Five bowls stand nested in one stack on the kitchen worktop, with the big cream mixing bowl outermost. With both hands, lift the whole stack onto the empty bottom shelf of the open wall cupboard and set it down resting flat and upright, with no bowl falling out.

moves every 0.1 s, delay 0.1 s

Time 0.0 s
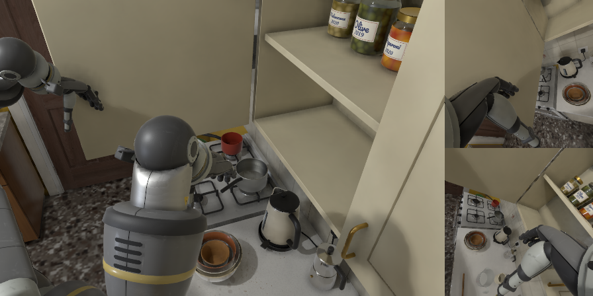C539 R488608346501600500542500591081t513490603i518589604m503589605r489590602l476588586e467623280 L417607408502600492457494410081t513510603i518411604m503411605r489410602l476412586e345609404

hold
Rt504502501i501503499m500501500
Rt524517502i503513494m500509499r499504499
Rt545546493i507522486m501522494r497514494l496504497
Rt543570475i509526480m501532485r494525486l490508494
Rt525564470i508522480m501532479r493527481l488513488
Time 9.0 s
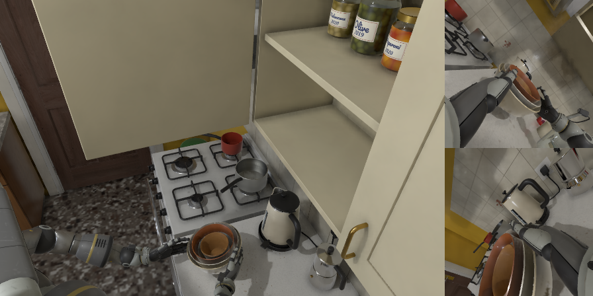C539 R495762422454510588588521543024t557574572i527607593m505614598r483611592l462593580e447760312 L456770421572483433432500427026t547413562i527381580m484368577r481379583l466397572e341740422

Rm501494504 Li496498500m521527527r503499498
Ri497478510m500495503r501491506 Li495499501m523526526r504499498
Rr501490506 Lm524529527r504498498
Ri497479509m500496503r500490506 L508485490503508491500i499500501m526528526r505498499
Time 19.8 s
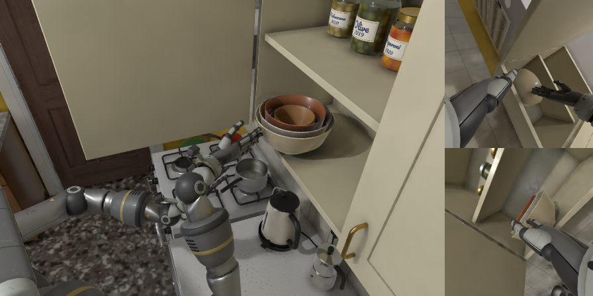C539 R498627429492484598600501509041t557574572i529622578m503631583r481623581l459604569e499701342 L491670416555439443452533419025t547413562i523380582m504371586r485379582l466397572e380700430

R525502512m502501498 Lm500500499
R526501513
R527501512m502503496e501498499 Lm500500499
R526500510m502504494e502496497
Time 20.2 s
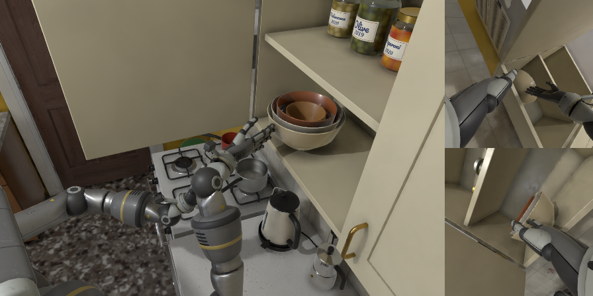C539 R508628434492484598600502509039t557574572i529622578m504629586r481623581l459604569e499701343 L491670416555439443452533419025t547413562i523380582m504371585r485379582l466397572e380701430

R524500509m502505493
R521500508m502504494
R516501507m502503494
R512500505m502502495
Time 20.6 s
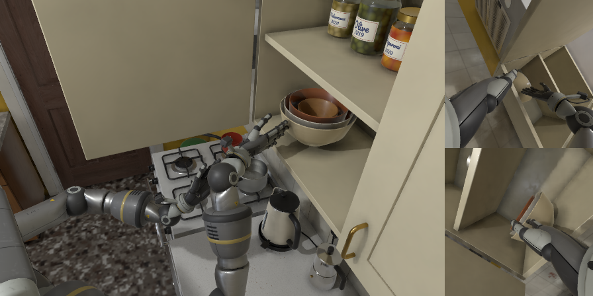C539 R516628437492484598600502508041t557574572i529622578m505632582r481623581l459604569e499699344 L491670416555439443452533419025t547413562i523380582m504371585r485379582l466397572e380701430

Rm501502495
Rm501502495
Rm501503494
Rm502503493
Rm502503492
Rm502503492
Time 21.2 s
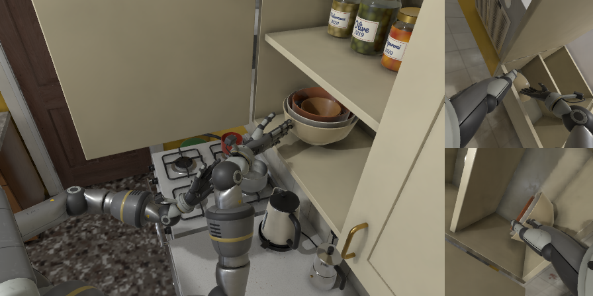C539 R518628438492484598600502508041t557574572i529622578m505633581r481623580l459604569e499698344 L491670416555439443452533419025t547413562i523380582m504371585r485379582l466397572e380701430

Rm501502494
L502501501
Rm500503495
Rm500500502
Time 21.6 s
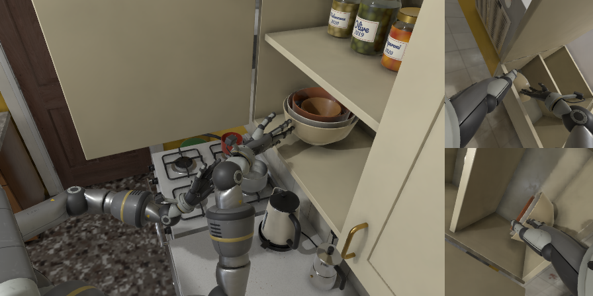C539 R518628438492484598600502508043t557574572i529622578m506635574r481623580l459604569e499698344 L491670416555439443452533419025t547413562i523380582m504371585r485379582l466397572e380701430

Rm500498505
Rm500496508
R495500498m500496508
R488500495m500496507
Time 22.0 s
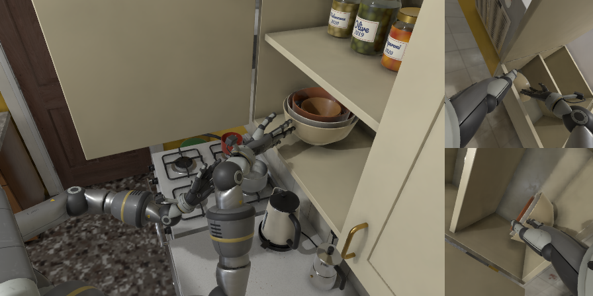C539 R519628438492484598600502508043t557574572i529622578m505636575r481623580l459604569e499698344 L492670416555439442452533419025t547413562i523380582m504371585r485379582l466397572e380701430

R480500490
R474500485
R471500481e502502491
R470500479e503502488
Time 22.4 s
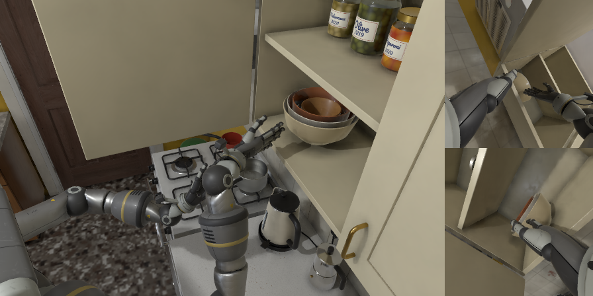C539 R511628434492484598600501509041t557574572i529622578m505632582r481623580l459604569e499700342 L492670416555439442452533419025t547413562i523380582m504371585r485379582l466397572e380700430

R471501480e502502491
R474501481e502502492
R480500485e502501493
R486500489
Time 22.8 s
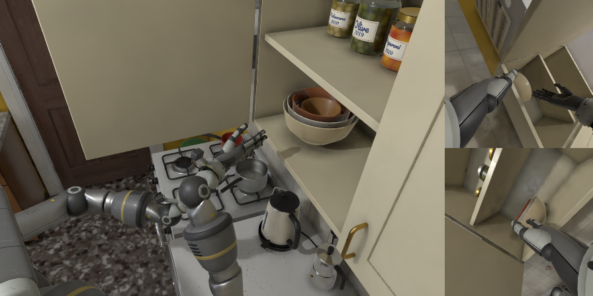C539 R498628425492484598600501509041t557574572i529622578m505632582r481623580l459604569e500701338 L492670416555439442452533419025t547413562i523380582m504371585r485379582l466397572e380701430

R492500494 L500500500
R497500498
hold
R500500500
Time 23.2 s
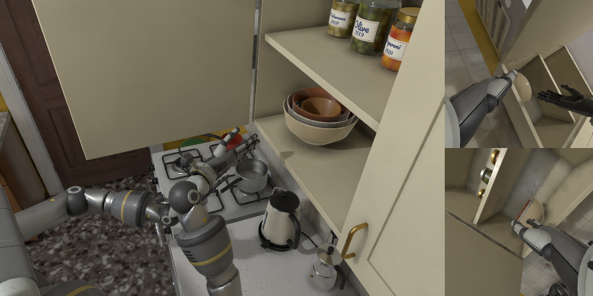C539 R494628422492484598600501509041t557574572i529622578m505632582r481623580l459604569e500701337 L492670416555439442452533419025t547413562i523380582m504371585r485379582l466397572e380700430

hold
hold
hold
hold
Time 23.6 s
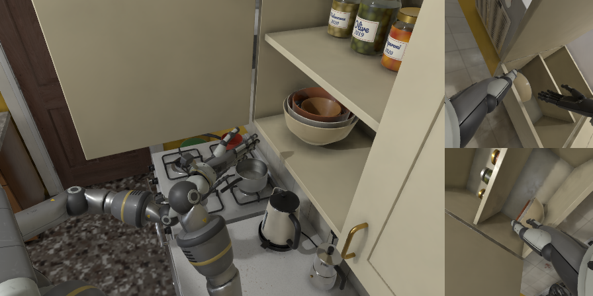C539 R494628422491484598600501509041t557574572i529622578m505632582r481623580l459604569e500701337 L492670416555439443452533419025t547413562i523380582m504371585r485379582l466397572e380700430

hold
hold
hold
hold
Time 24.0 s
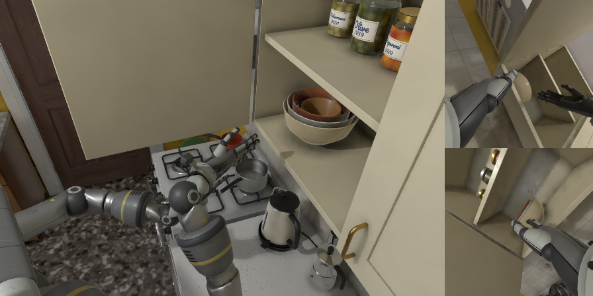C539 R494628422491484598600501509041t557574572i529622578m505632582r481623580l459604569e500701337 L492670416555439443452533419025t547413562i523380582m504371585r485379582l466397572e380700430

done
